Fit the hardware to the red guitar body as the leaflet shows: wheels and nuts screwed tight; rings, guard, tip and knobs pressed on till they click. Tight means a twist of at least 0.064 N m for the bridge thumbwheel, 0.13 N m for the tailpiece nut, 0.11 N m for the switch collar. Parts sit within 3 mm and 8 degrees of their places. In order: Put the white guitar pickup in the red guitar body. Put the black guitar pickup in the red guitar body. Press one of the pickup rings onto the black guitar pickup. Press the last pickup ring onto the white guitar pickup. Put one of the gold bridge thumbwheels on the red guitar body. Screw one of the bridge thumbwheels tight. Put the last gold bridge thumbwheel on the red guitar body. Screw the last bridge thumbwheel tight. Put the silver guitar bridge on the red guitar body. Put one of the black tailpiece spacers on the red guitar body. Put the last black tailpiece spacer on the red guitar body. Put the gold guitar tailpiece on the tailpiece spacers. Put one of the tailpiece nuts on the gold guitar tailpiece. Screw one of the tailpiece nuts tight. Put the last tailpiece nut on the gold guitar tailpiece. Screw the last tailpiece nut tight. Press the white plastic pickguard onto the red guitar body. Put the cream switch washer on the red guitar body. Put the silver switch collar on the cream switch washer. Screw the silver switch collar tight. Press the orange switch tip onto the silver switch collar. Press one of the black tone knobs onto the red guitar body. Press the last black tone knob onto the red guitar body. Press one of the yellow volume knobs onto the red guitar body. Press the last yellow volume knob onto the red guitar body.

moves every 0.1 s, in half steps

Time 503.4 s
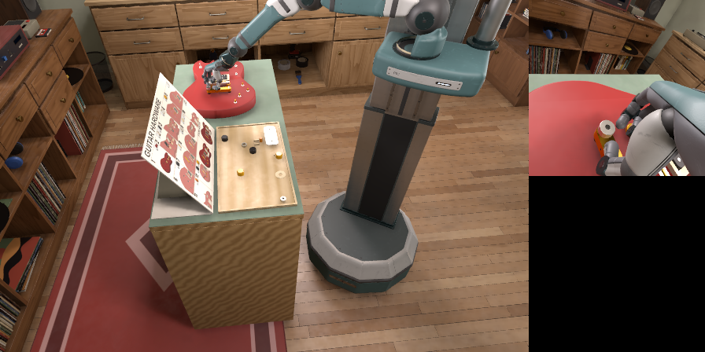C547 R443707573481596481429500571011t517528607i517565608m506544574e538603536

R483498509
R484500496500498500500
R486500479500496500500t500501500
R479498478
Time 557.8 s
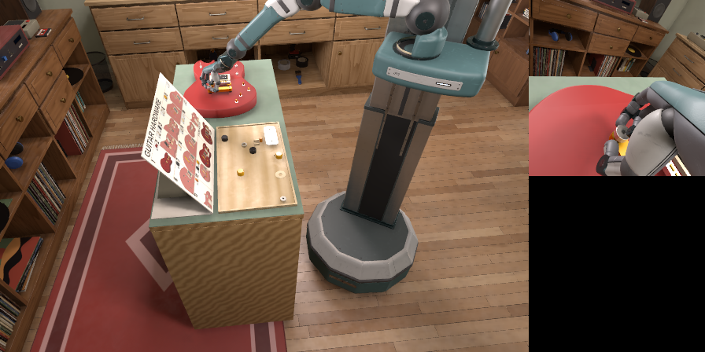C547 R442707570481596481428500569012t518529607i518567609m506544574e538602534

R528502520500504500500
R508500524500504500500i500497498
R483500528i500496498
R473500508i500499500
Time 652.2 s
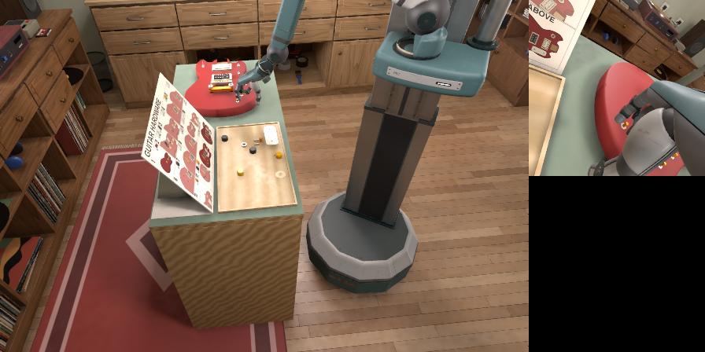C547 R484702539499600498406500535041t515508625i515585626m506544574e543567524

R550520405511468497500t500501500i500499500m500500501
R549520406511466497500i500503500
R547520408511466497500
R546520412510468498500
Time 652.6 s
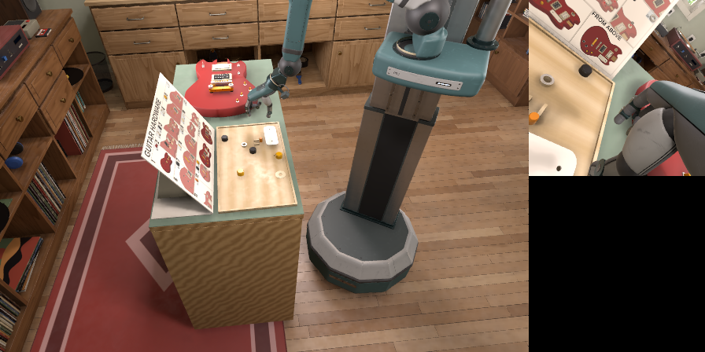C547 R493706523500600505401500515039t515510625i515583626m506544574e541567514

R543518418510468498500
R537516428508472500500
R526512445506480500500
R514506467503488500500
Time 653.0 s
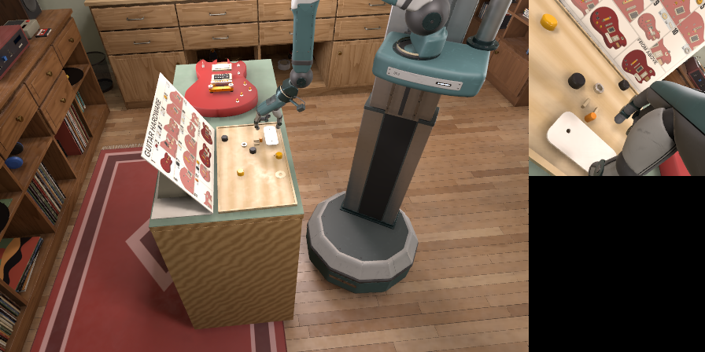C547 R502709507499599512400500493040t515509625i515585626m506544575e539569506

R506502484
hold
hold
hold
hold
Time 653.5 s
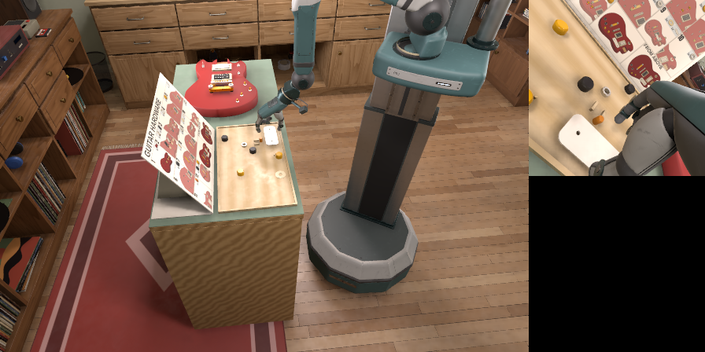C547 R503710505499599512400500490040t515509625i515585626m506544575e539569505

R499518499
R497536500
R497540500500502500500
R499532501
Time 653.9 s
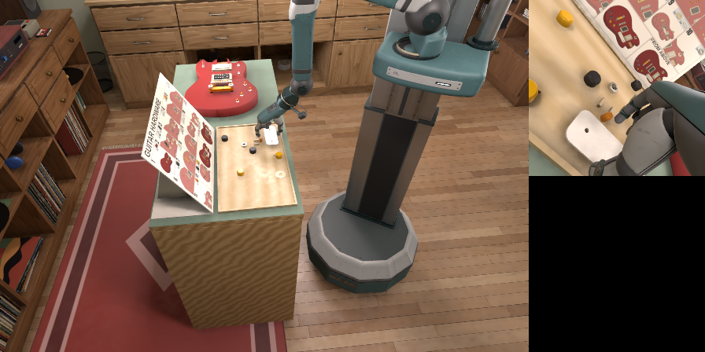C547 R502716505499599512400500491040t515509625i515585626m506544575e536574505

hold
R501506499500500500500
hold
R500500500
Rt500504500i500496500
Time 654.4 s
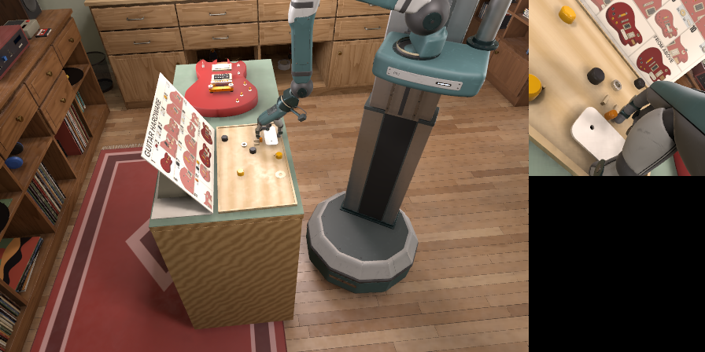C547 R502717505499599512400500491040t515509625i515585626m506544575e536577505

hold
hold
Rt500503500i500496500
Rt500503500i500495500
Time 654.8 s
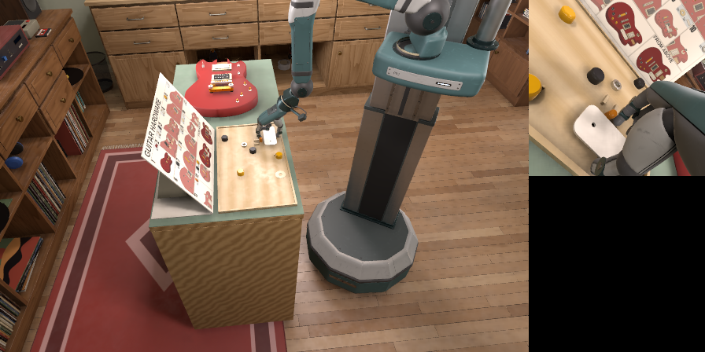C547 R502717505499599512400500491033t515514625i515579626m506544575e536577505

Ri500495500
Rt500504500i500494500
Rt500504500i500494500
Rt500504500i500493500
Rt500502499i500496499m500500499
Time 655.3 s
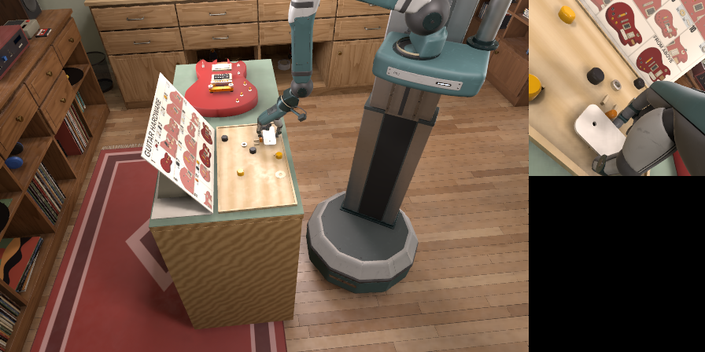C547 R502717505499599512400500491028t515516625i515574626m506544575e536577505

Rm500500497
hold
Ri500498500m500500497
hold
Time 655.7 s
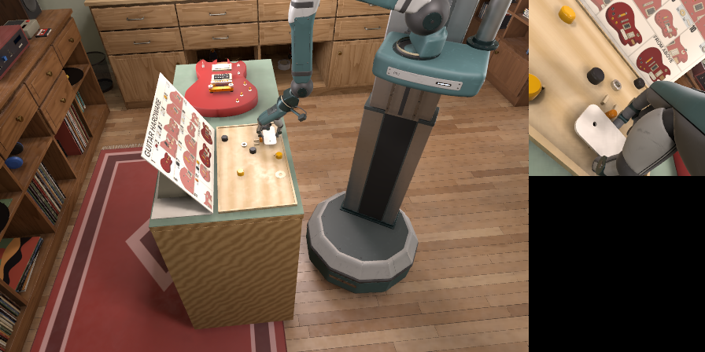C547 R502717505499599512400500491029t515515624i515573625m506544572e536577505

hold
Rt501505500i501495499m500500499
Rt501506500m500500498
R501498499t501507500i501494499m500500497
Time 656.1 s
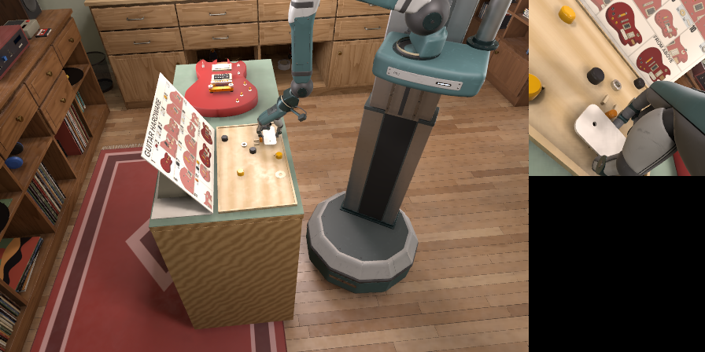C547 R502717505499599512400500491028t515516624i515573625m507544570e536577505

R501494499m500500497
R500490500t500506499
R500488500
R501486501
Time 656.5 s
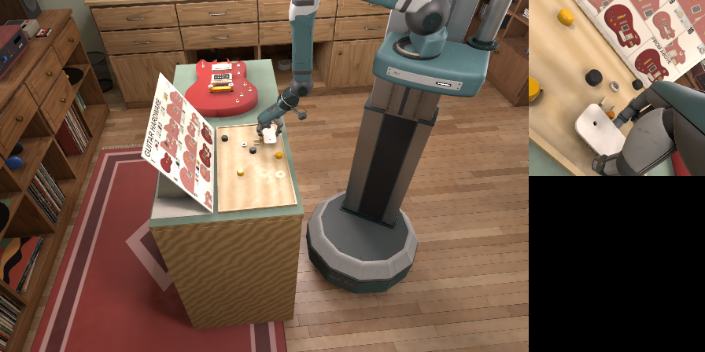C547 R502716505499599512400500491027t515516624i515573625m507544567e536575505

R503486500
R501490499
hold
hold
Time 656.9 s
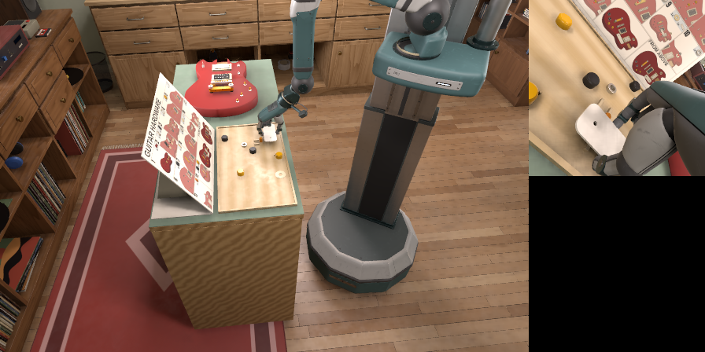C547 R503714505499599512400500491028t515516624i515573625m507544567e537573505

hold
R498482511500502500500
R494466524500506500500
R488462546500512500500
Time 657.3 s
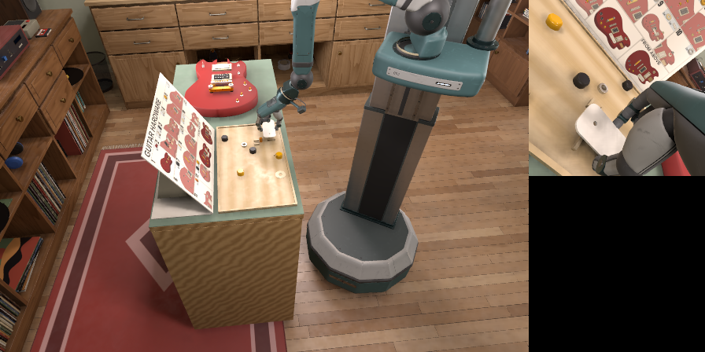C547 R502709508499599512400500494027t515516624i515573625m507544567e539570506

R483466563500516500500
R477470574500516500500
R478474580500518500500
R476476582500518500500
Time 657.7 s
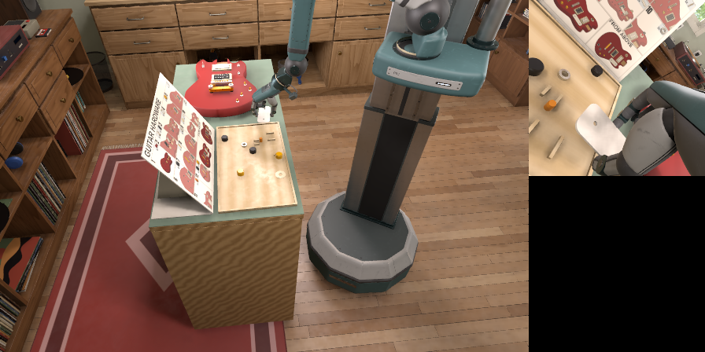C547 R497704523501599512400500506027t515516624i515573625m507544567e542565514

R479480582500516500500
R478480583500516500500
R478480583500516500500
R479480582500514500500
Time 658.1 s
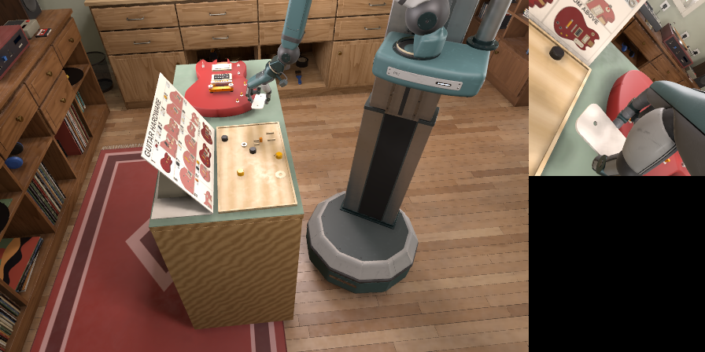C547 R493699539502599511402500518027t515516624i515573625m507544567e546563522

R482484573501512501500
R485488557501510501500
R492492539500506500500
R497494521
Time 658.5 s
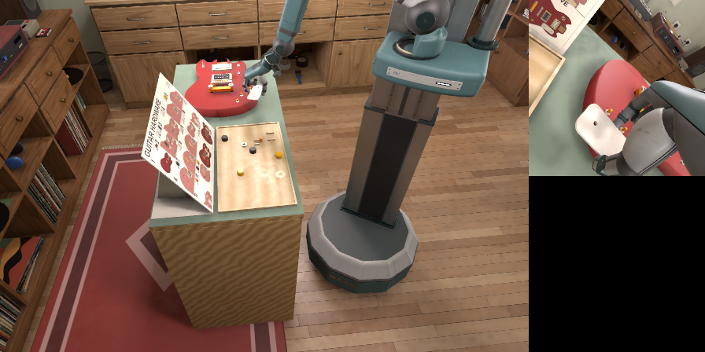C547 R490697550503599512403500524027t515516624i515573625m507544567e548563527

hold
R500500503500500500500
hold
B500500501
B500500507
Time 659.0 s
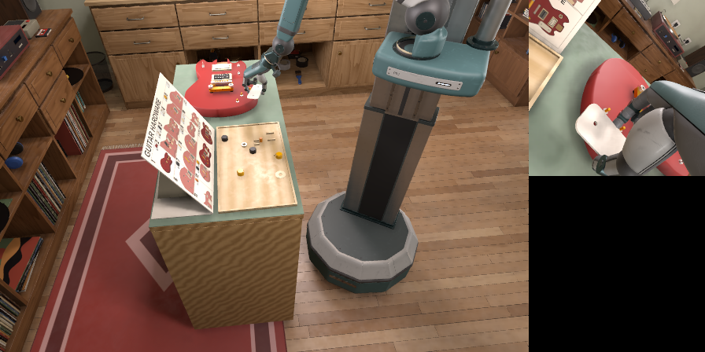C547 R490697550503599512403500524027t515516624i515573625m507544567e548563528

B500500519
B499500533
R500498497 B499500546
B500500557
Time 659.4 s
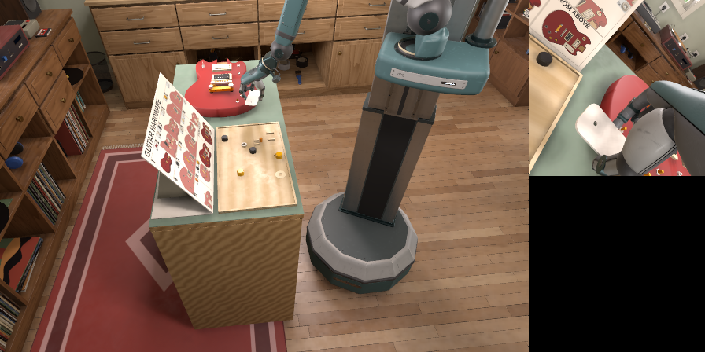C547 R487697536502599512401500513027t515516624i515573625m507544567e547563522

B500500567
B500500572
R500500500 B499500577
B499500580
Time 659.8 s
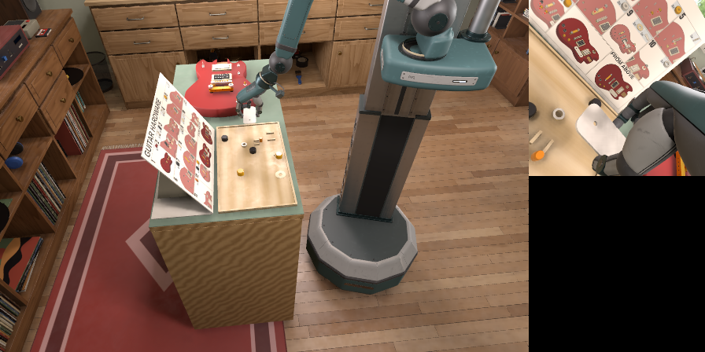C547 R485697507499599512400500492027t515516624i515573625m507544567e547563506

R501500499 B499500580
B499500577
B499500570
B499500563
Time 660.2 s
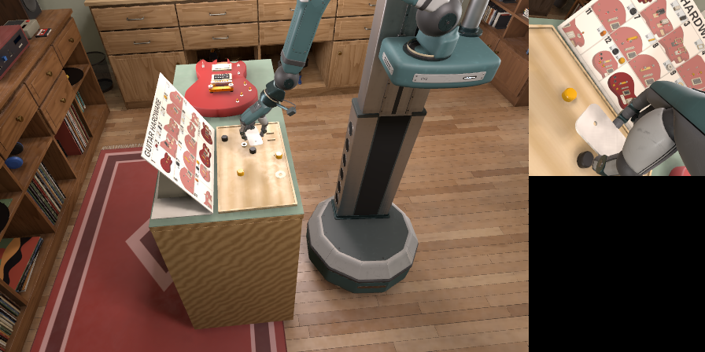C547 R489697481497599512404500474027t515516624i515573625m507544567e550563489

B499500554
R500500500 B499500543
B499500529
R499500501 B499500515
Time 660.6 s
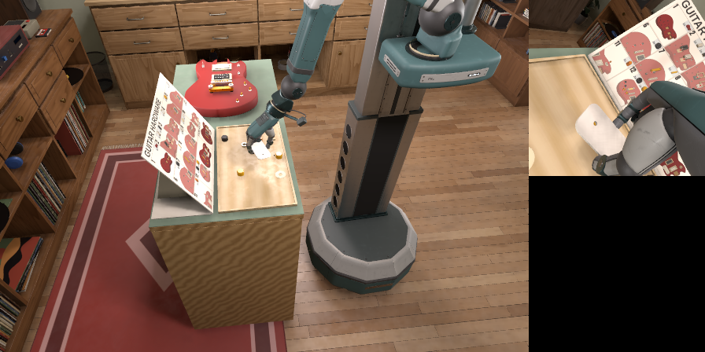C547 R494697463495599511408500461027t515516624i515573625m507544567e553563480

R499500501 B497500504
B491500500
B481500500
B471500503
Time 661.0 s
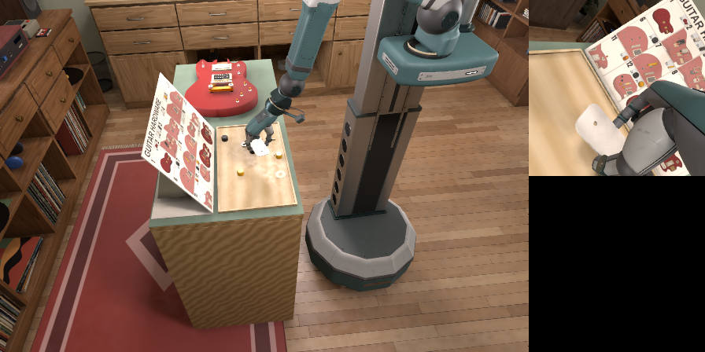C547 R493697469496599511408500462027t515516624i515573625m507544567e553563484

B462500506
B454500507
B447499507
B440499507
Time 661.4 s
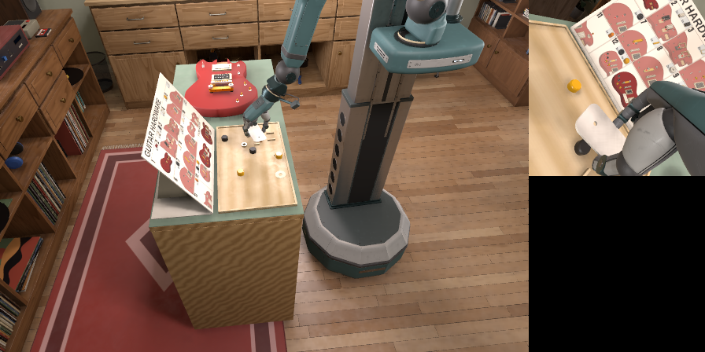C547 R490697488495599511408500461027t515516624i515573625m507544567e550563502

B435499505
B431499504
B428499504
B427498503
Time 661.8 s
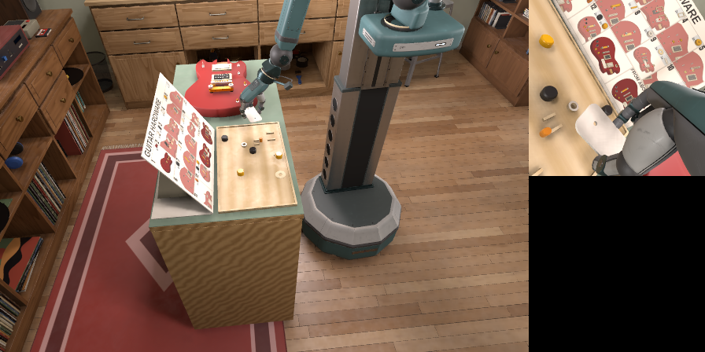C547 R486697516495599511408500461027t515516624i515573625m507544567e547563529

B427498502
B428499500
B430499498
B434499499
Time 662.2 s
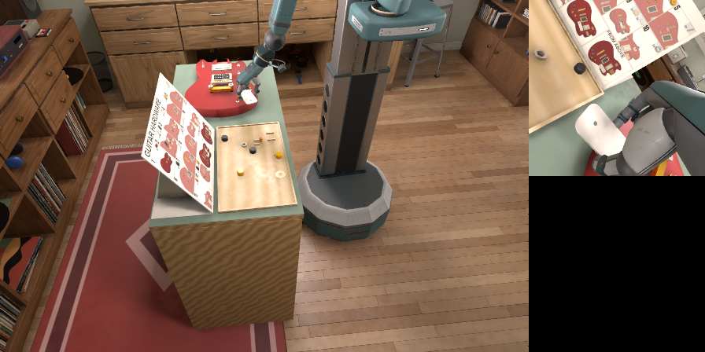C547 R482697545495599511408500461027t515516624i515573625m507544567e542563559

B439499499
B446499498
B453499498
R500500500 B462499498
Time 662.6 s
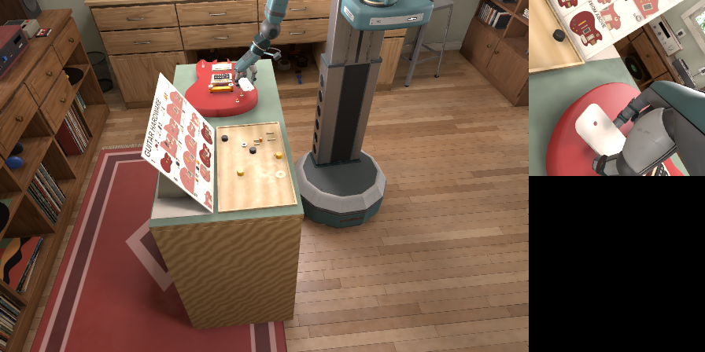C547 R479697566495599511408500460027t515516624i515573625m507544567e539563581

B470499498
B480499498
B489499498
B497499494
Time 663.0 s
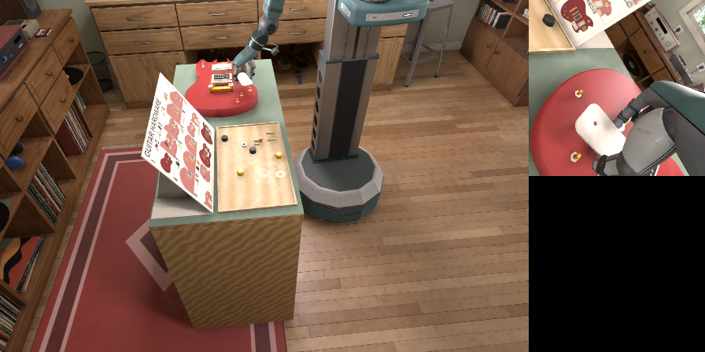C547 R478697574495599511408500461027t515516624i515573625m507544567e538563591

B500499483
B501499467
B500499452
R499500504 B500499439
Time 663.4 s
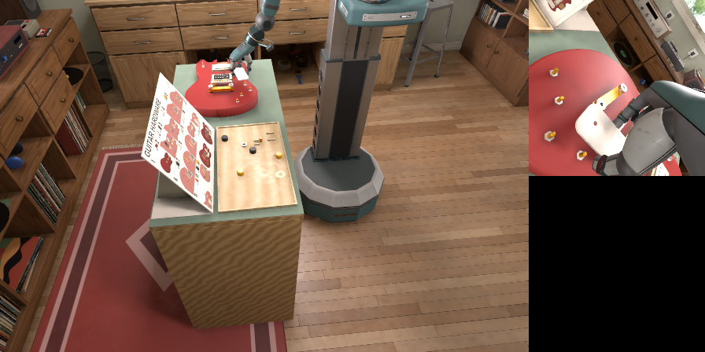C547 R474697585496599512405500469027t515516624i515573625m507544567e535563597

B500499431
B500499428
B500499430
B500499437
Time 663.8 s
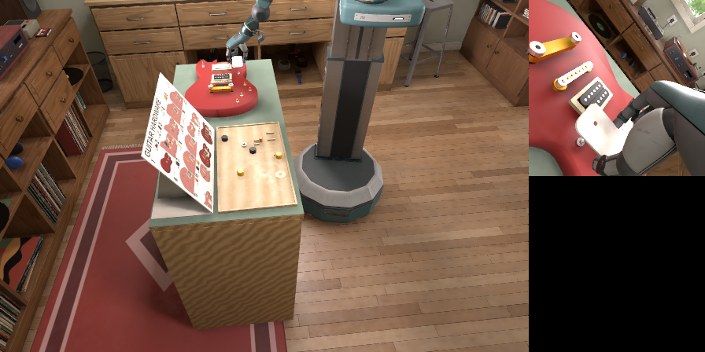C547 R469697616499599512400500491027t515516624i515573625m507544567e531563612

B500499447
B499499461
B499499478
R500498500
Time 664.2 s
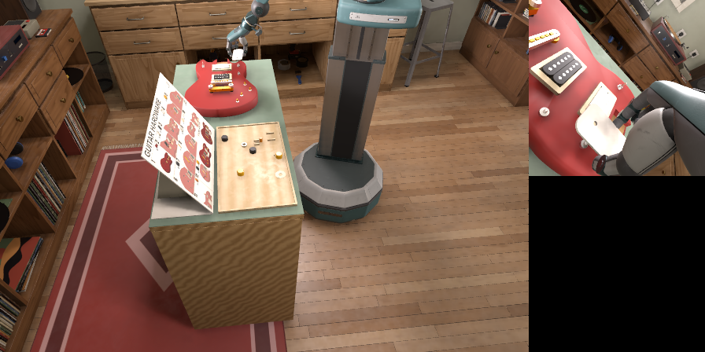C547 R469697629500599512400500501027t515516624i515573625m507544567e530563621

R500498497
hold
hold
hold
